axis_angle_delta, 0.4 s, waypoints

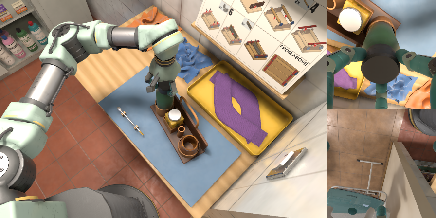R 381 -409 283, 0 0 -100, 0 100 0, 142, tips 0 -82 147, 71 41 147, -71 41 147. L 471 395 236, 0 0 -100, -95 32 0, 45, tips 0 30 146, 28 -15 147, -26 -16 146. Base. Camera 331 43 891, 14 38 -92, 93 -36 0

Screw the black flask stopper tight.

right position: 0.0 0.0 0.0; rotation: -0.16 -0.98 0.07 0.1
left position: 0.1 0.1 0.1; rotation: -0.02 -0.49 -0.87 0.1; gripper: 3.0; thumb: 0.0 -3.0 -1.6; index: -3.9 2.1 -2.6; middle: 3.7 2.2 -2.6
base: 0.0 0.0 0.0
